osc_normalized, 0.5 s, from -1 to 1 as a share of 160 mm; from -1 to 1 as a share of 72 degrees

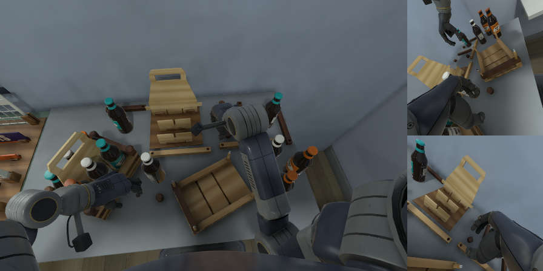R 427 -89 186, 0 0 -100, 99 12 0, 38, tips 15 21 125, 24 74 126, 7 73 125, -10 40 66, -21 39 60. L 250 203 132, -1 0 -100, -58 81 0, 41, tips 15 -19 124, 24 -75 125, 6 -74 125, -10 -40 66, -21 -39 59. Base. Head -6 60. Camera 98 -6 734, 49 -5 -87, -10 -99 0

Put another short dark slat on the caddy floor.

[0.215, -0.175, 0.001, 0.000, -0.003, -0.276, 0.21, 0.000, 0.000, 0.000, 0.000, 0.000, 0.000, 0.000, 0.000, 0.000, 0.000, 0.000, 0.000, 0.000, 0.000, 0.000, 0.002, 0.001, -0.001, 0.000, 0.000, 0.000, 0.15, 0.000, 0.000, 0.000, 0.000, 0.000, 0.000, 0.000, 0.000, 0.000, 0.000, 0.000, 0.000, 0.000, 0.000, 0.000, 0.000, 0.000, 0.000, 0.000, 0.000]
